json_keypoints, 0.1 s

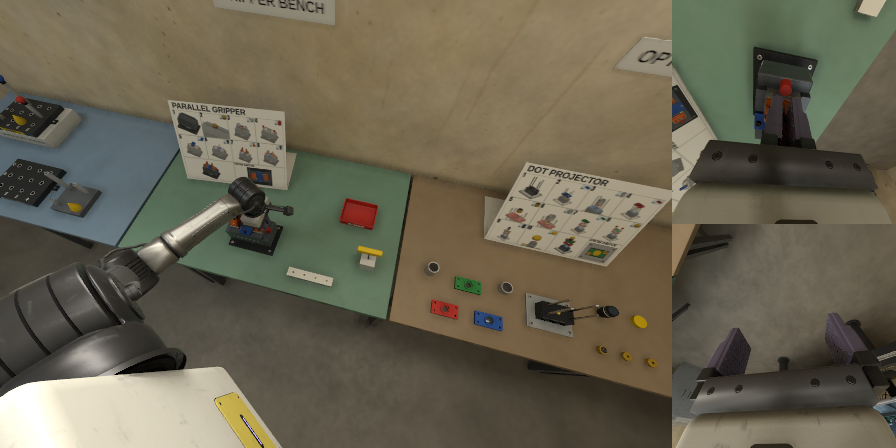R 368 -456 409, 0 0 -100, 0 -100 0, 94. L 313 489 142, 0 0 -100, -86 -51 0, 9. Base. Head 45 64. Camera 204 44 941, 31 31 -90, 71 -71 0
{"right": {"points": [367.6, -455.6, 528.7, 367.6, -398.6, 408.8, 367.7, -512.6, 408.7]}, "left": {"points": [312.6, 489.1, 261.6, 300.5, 482.0, 141.6, 325.2, 496.5, 141.6]}, "base": [0.0, 0.0, 0.000], "head": [0.784, 1.119]}

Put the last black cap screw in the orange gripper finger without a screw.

{"left": {"points": [312.9, 489.5, 258.9, 304.5, 484.6, 138.9, 321.7, 494.7, 138.9]}}
